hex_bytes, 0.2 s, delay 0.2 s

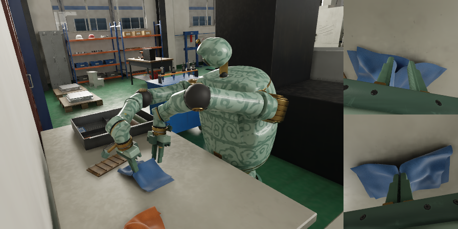R -190 515 830, 16 97 16, -70 0 71, 2. L -103 524 917, -16 97 -16, 70 0 -71, 30. Base. Camera 570, -2 32 95, 100 7 0

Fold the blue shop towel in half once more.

8007FF7F88057BF7FFFFF83F7FF7FB80B7B57FDBB1800800800
